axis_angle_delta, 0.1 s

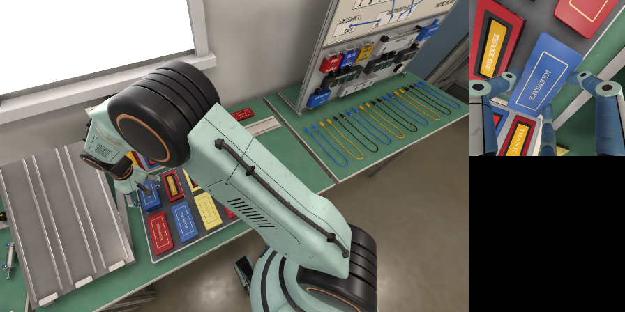R 433 338 874, 1 0 -100, 4 100 0, 68, tips 0 -48 147, 33 20 146, -33 20 146. Base. Head -28 56. Camera 35 177 1516, 49 -26 -83, -47 -88 0

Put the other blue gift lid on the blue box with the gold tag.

position: 0.0 0.1 -0.7; rotation: 0.88 -0.47 0.00 0.5; gripper: 5.3; thumb: 0.0 1.5 -0.2; index: -0.1 -1.0 -0.1; middle: 0.1 -1.0 -0.1
